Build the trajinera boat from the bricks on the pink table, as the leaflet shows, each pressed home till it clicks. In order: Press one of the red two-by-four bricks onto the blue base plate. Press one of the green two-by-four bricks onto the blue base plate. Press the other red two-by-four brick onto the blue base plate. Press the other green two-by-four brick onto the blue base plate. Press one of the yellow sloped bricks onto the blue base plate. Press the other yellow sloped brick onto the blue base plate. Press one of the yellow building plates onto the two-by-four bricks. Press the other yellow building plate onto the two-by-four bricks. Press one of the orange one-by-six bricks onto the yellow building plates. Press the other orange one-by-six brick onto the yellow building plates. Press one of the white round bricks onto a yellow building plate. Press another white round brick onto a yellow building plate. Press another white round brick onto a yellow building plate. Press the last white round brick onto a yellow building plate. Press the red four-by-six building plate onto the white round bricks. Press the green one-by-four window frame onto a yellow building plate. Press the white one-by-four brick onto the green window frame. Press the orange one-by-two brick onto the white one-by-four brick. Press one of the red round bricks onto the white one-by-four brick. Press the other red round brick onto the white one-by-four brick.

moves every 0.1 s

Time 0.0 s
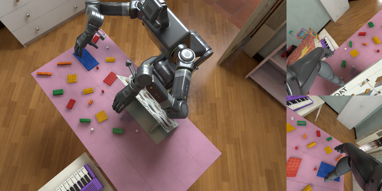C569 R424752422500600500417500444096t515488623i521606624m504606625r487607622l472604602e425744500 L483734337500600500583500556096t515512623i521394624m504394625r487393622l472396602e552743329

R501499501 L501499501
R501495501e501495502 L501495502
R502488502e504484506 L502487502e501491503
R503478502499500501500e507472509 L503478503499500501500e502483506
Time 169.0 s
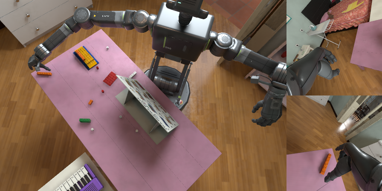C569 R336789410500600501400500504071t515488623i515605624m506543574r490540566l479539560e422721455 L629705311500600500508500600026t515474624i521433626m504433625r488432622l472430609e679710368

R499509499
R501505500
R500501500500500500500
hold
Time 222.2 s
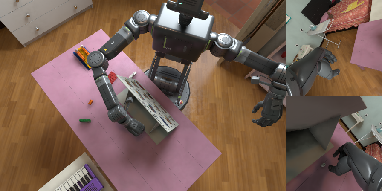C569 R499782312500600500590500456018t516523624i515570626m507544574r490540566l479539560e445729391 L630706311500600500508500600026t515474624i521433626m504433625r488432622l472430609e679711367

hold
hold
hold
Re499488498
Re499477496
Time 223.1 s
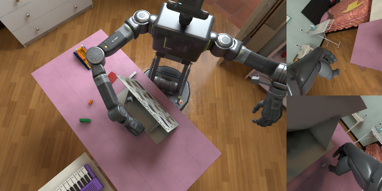C569 R499782312500600500590500456018t516523624i515570626m507544574r490540566l479539560e445716389 L630706311500600500508500600026t515474624i521433626m504433625r488432622l472430609e679711367

Re506473495
Re507476494
Re509475494
Re510477494
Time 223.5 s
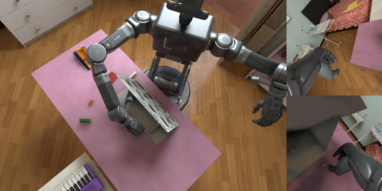C569 R499782312500600500590500456018t516523624i515570626m507544574r490540566l479539560e448706387 L630706311500600500508500600026t515474624i521433626m504433625r488432622l472430609e679711367

hold
R499499501
hold
hold
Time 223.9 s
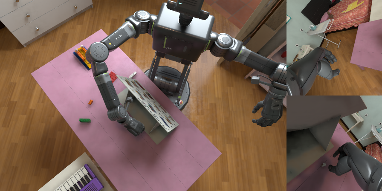C569 R499782312500600500590500456018t516523624i515570626m507544574r490540566l479539560e449703386 L630706311500600500508500600026t515474624i521433626m504433625r488432622l472430609e679711367

hold
R500505501
R500511502500499500500
R500518502
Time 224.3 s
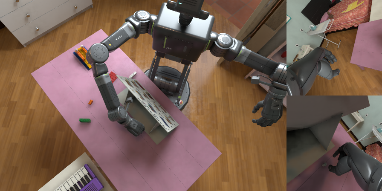C569 R499785312500600501590500456018t516523624i515570626m507544574r490540566l479539560e449704385 L630706311500600500508500600026t515474624i521433626m504433625r488432622l472430609e679711367

R500521501e499521499
R500518501499500500500e498520500
R499512501e498515501
R499505501e499506501
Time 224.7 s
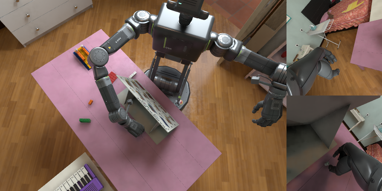C569 R499792312500600500590500456018t516523624i515570626m507544574r490540566l479539560e449711385 L630706311500600500508500600026t515474624i521433626m504433625r488432622l472430609e679711367

Re500504500
hold
hold
hold
R499505500
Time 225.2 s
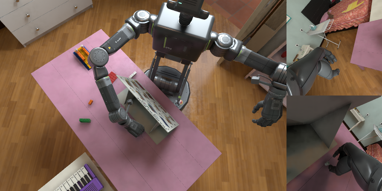C569 R499792312500600500590500456018t516523624i515570626m507544574r490540566l479539560e449712385 L630706311500600500508500600026t515474624i521433626m504433625r488432622l472430609e679710368

R498511500500500501500
R498517501
R498518501
R499517501
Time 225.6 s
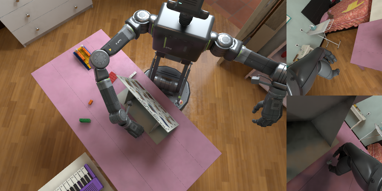C569 R499798312499600500590501456018t516523624i515570626m507544574r490540566l479539560e450716385 L630706311500600500508500600026t515474624i521433626m504433625r488432622l472430609e679710368

R499513500
R500507501
R500503501
hold
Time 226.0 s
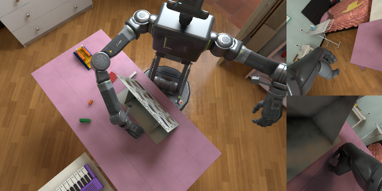C569 R499802312499600500590501456018t516523624i515570626m507544574r490540566l479539560e450719384 L630706311500600500508500600026t515474624i521433626m504433625r488432622l472430609e679710368

hold
hold
R499499502
hold
R499499502
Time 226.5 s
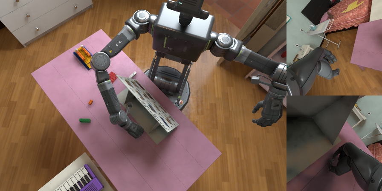C569 R499802312499600500590501456018t516523624i515570626m507544574r490540566l479539560e450719384 L630706311500600500508500600026t515474624i521433626m504433625r488432622l472430609e679710368

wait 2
Rt500505500i500494500
hold
Ri500493500
Rt499504500i500493500
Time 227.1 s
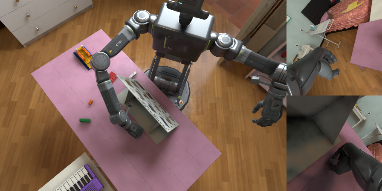C569 R499802312499600500590501456011t516528624i515565626m507544574r490540566l479539560e450719384 L630706311500600500508500600026t515474624i521433626m504433625r488432622l472430609e679710368

Rt499504500i500493500
Ri501493500
Rt500504500i501493499
Rt501503499i501495498l500500499
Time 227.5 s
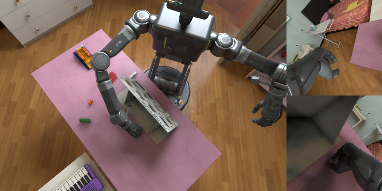C569 R499802312499600500590501456005t515530625i516558626m507544574r490540566l479539560e450719384 L630706311500600500508500600026t515474624i521433626m504433625r488432622l472430609e679710368

Rt501507498i501493497m500500497r500500498l500500497
Rr500500497l501500497
R500496501t501508498i501493498m500500497
R500490501m500500497r500500497l501501498
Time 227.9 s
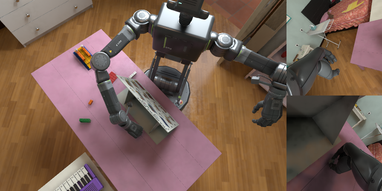C569 R499802312499600500590501456004t515531624i516557626m507544571r490540563l479539557e450719384 L630706311500600500508500600026t515474624i521433626m504433625r488432622l472430609e679710368

R500481501e498486501
R500472501m500500497r500500497l500500498e497480502
R499473501m500500497l500500498e497481502
R499484501
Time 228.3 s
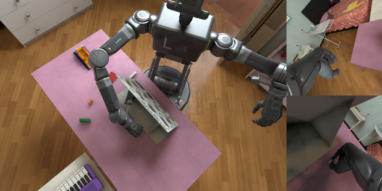C569 R499793312499600500590501456005t515531624i516557626m507544568r491540560l479540554e449712385 L630706311500600500508500600026t515474624i521433626m504433625r488432622l472430609e679711367

Rm500500498r499501499l500501498
hold
hold
R493492496m500500499r500501499
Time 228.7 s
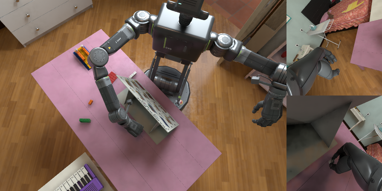C569 R499792312499600500590501456005t515531624i516557626m507544566r490541559l479541553e449712385 L630706311500600500508500600026t515474624i521433626m504433625r488432622l472430609e679711367

R487486490
R481486485
R480489484
R483483487e503505497
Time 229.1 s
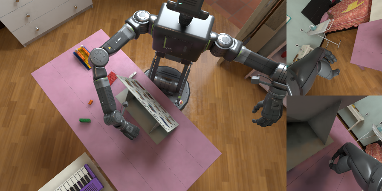C569 R492788307499600500590500456005t515531624i516557626m507544565r490541558l479541553e450713384 L630706311500600500508500600026t515474624i521433626m504433625r488432622l472430609e679711367

R488473491500501500500e501495499
R492460496
R494450500500502500500
R494444504500504500500e493470510
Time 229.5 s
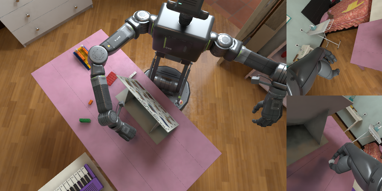C569 R489774304500600500589500455005t515531624i516557626m507544565r490541558l479541553e449708386 L630706311500600500508500600026t515474624i521433626m504433625r488432622l472430609e679711367

R491442506500506500500e492467513
R486443509500510499500e489466519
R480447512500514499500e486469524
R472457516500519499500e483471532
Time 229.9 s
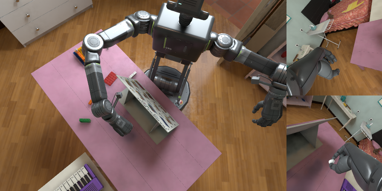C569 R484752307500600500583500444005t515531624i516557626m507544565r490541558l479541553e444695393 L630706311499600500508500600026t515474624i521433626m504433625r488432622l472430609e679711367

R467468520500523500500e481473538
R468483521500522500500e483480535
R474493518500519500500
R482499513500513499500
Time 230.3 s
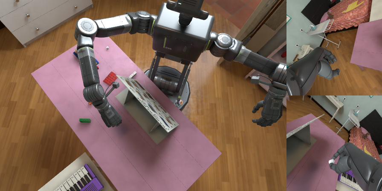C569 R472743314500600500563500422005t515531624i516557626m507544565r490541558l479541553e437686407 L630705311500600500508500600026t515474624i521433626m504433625r488432622l472430609e679711367

R489502509501508500500
R494502505501504500500
hold
R499500502
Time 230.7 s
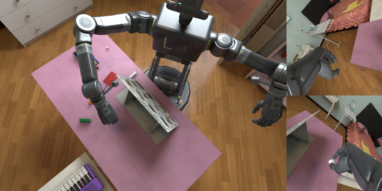C569 R469744317501600500557500418005t515531624i516557626m507544565r490541558l479541553e436686410 L630706311500600500508500600026t515474624i521433626m504433625r488432622l472430609e679711367

hold
hold
hold
B496499496
B485498486
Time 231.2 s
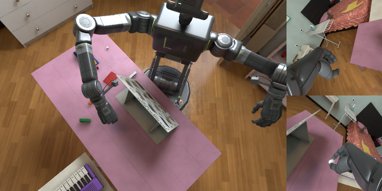C569 R468745318501600501556500417005t515531624i516557626m507544565r490541558l479541553e436686411 L629706311500600501509499600026t515474624i521433626m504433625r488432622l472430609e679711367

B470496473
B457494460
B449493453
B445493450
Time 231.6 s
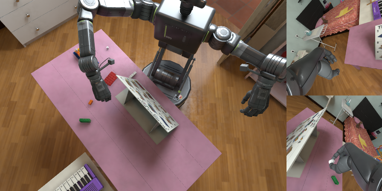C569 R458744351501600500545500411005t515531624i516557626m507544565r490541558l479541553e437685443 L617705324500600500521500598026t515474624i521433626m504433625r488432622l472430609e675711372

B448493453
R500501496500500500500 B457494460
B470496471
R499501496 B485498485
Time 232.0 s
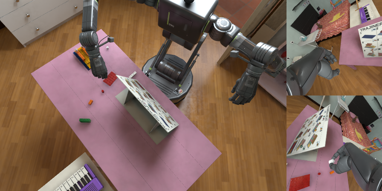C569 R453744380501600499535499406005t515531624i516557626m507544565r490541558l479541553e443686475 L608705336500600500531500595026t515474624i521433626m504433625r488432622l472430609e669711377

hold
hold
hold
hold
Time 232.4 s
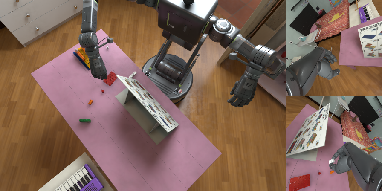C569 R452745378501600500535500406005t515531624i516557626m507544565r490541558l479541553e443686477 L607706333500600501531499595026t515474624i521433626m504433625r488432622l472430609e669711377

hold
hold
hold
hold
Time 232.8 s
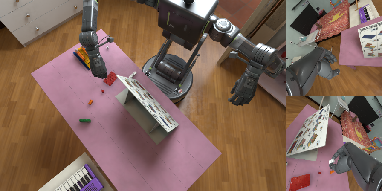C569 R453744379501600500535500406005t515531624i516557626m507544565r490541558l479541553e443686477 L608706334500600500531500595026t515474624i521433626m504433625r488432622l472430609e669711377

hold
hold
hold
Re498505501
Re495513502
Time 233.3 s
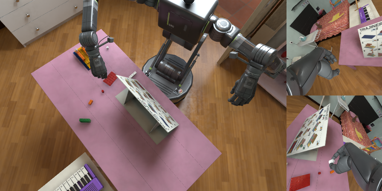C569 R453744378501600500535500406005t515531624i516557626m507544565r490541558l479541553e443686477 L608706334500600501531500595026t515474624i521433626m504433625r488432622l472430609e669711377

Re493520501
Re492524502
Re493523501
Re495522500 Le501499501
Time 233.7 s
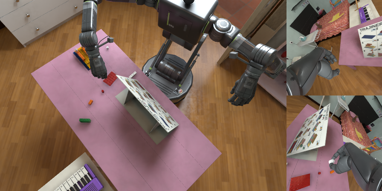C569 R453744378501600500535500406005t515531624i516557626m507544565r490541558l479541553e440695478 L607706334500600500531500595026t515474624i521433626m504433625r488432622l472430609e669711377

Re496521499
Re497519499 Le501498501
hold
hold
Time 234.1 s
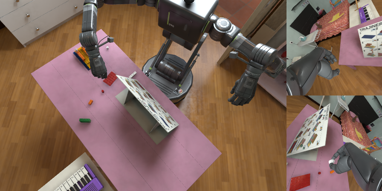C569 R453745379501600500535500406005t515531624i516557626m507544565r490541558l479541553e439702478 L608706334500600501531499595026t515474624i521433626m504433625r488432622l472430609e669711377

hold
hold
hold
R496495504500502500500
R490491508500506500500
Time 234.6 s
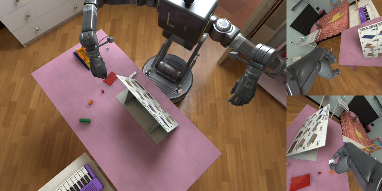C569 R452744379501600500534500406005t515531624i516557626m507544565r490541558l479541553e439702478 L608706334500600501531500595026t515474624i521433626m504433625r488432622l472430609e669711377

R478491516500512500500
R467493523500518500500
R460496530500522500500
R459498533500524500500
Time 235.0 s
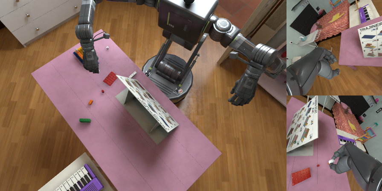C569 R441741386501600500513500401005t515531624i516557626m507544565r490541558l479541553e437701488 L608706334500600501531500595026t515474624i521433626m504433625r488432622l472430609e669711377

R459499536500524500500
R460499538500524500500e499500537
R463499540500524501500
R465499541500524501500
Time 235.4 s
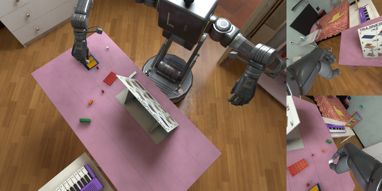C569 R425741401500600499479499402005t515531624i516557626m507544565r490541558l479541553e437702503 L607706334500600501531500595026t515474624i521433626m504433625r488432622l472430609e669711377

R468502542500524500500
R469505543500523500500
R472511544501522500500
R475518543501521500500
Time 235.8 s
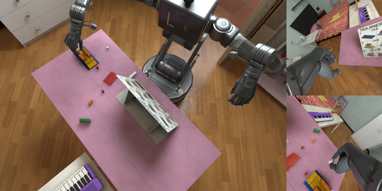C569 R412744418500600499449499414005t515531624i516557626m507544565r490541558l479541553e439705516 L607705334500600500531500595026t515474624i521433626m504433625r488432622l472430609e669711377

R480527539501519500500
R483535535500517500500
R487542528500513500500
R491546522501510501500
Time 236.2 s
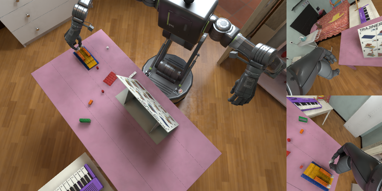C569 R405757432500600499430500428005t515531624i516557626m507544565r490541558l479541553e442711527 L607705335500600500531500595026t515474624i521433626m504433625r488432622l472430609e669711377

R495547515501507501500
R497545509500504500500
R498539505500502500500
R499531503500501500500
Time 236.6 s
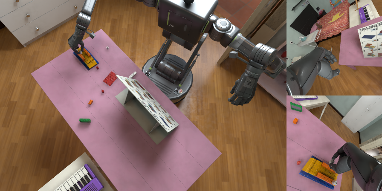C569 R403775437500600500425500433005t515531624i516557626m507544565r490541558l479541553e442714528 L607705335500600500531500595026t515474624i521433626m504433625r488432622l472430609e669711377

R500521501
R501513500
R501506500
R500502500
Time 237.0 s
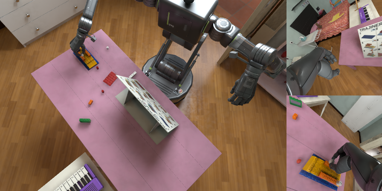C569 R403782437500600500425500434005t515531624i516557626m507544565r490541558l479541553e442714527 L607705335500600500531500595026t515474624i521433626m504433625r488432622l472430609e669711377

hold
R500500500
hold
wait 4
R501499499
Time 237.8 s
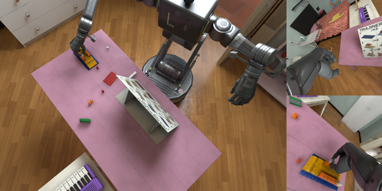C569 R403782437500600500425500434005t515531624i516557626m507544565r490541558l479541553e442714527 L607705335500600500531500595026t515474624i521433626m504433625r488432622l472430609e669711377

hold
hold
hold
R500502500e498496498
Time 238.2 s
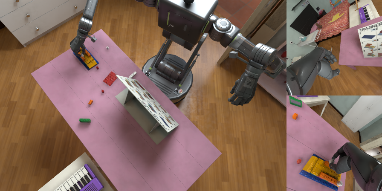C569 R403782437500600500425500434005t515531624i516557626m507544565r490541558l479541553e442714527 L607705335500600500531500595026t515474624i521433626m504433625r488432622l472430609e669711377

R499505499
R499508499
R500511500
R500511500
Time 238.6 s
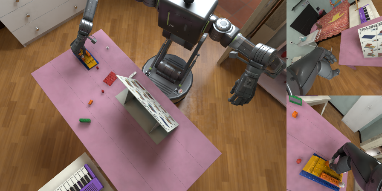C569 R403786436500600500425500434005t515531624i516557626m507544565r490541558l479541553e441714526 L607705335500600500531500595026t515474624i521433626m504433625r488432622l472430609e669711377

R500509500
R500506500
R500503500
R500502500
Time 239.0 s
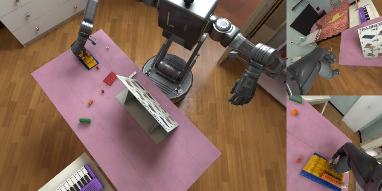C569 R403788436500600500425500434005t515531624i516557626m507544565r490541558l479541553e441714525 L607705335500600500531500595026t515474624i521433626m504433625r488432622l472430609e669711377

hold
hold
hold
hold
R500499501
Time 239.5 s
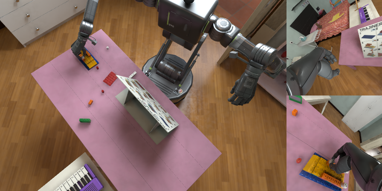C569 R403788436500600500425500434004t515531624i516557626m507544565r490541558l479541553e441714525 L607705335500600500531500595026t515474624i521433626m504433625r488432622l472430609e669711377

R500498502
hold
R500499501
R500500500
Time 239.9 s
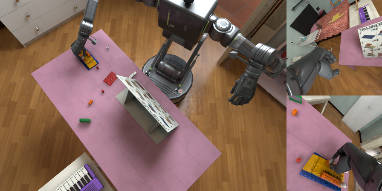C569 R403788437500600500425500434005t515531624i516557626m507544565r490541558l479541553e441714525 L607705335500600500531500595026t515474624i521433626m504433625r488432622l472430609e669711377

R500501500
hold
hold
R501501500t501510498i501492498
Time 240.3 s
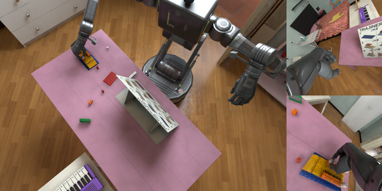C569 R403789437500600500425500434004t515531624i516557626m507544565r490541558l479541553e441714525 L607705335500600500531500595026t515474624i521433626m504433625r488432622l472430609e669711377

R501502500t501512497i501491497m500500499r500501499
R501502500i501490497m500501498r500501498l500501499
R500503501i502489497
R500503501
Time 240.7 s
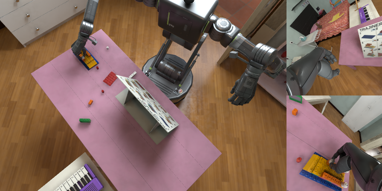C569 R403789437500600500425500433004t515532624i516558626m507545564r490542557l478542552e441714525 L608705335500600500531500595026t515474624i521433626m504433625r488432622l472430609e669711377

hold
hold
R500502501t502512496i502487495r500501499
R500503501t502515495i502484494
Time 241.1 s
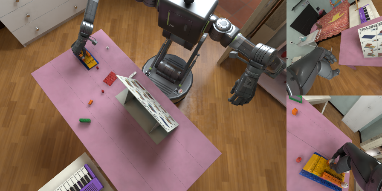C569 R403789437500600500425500433004t515532624i516558626m507545563r490543556l478542551e441714525 L608705335500600500531500595026t515474624i521433626m504433625r488432622l472430609e669711377

R500504501t502516495i502483494m500500499l500500499
R500505501i503484494
hold
hold
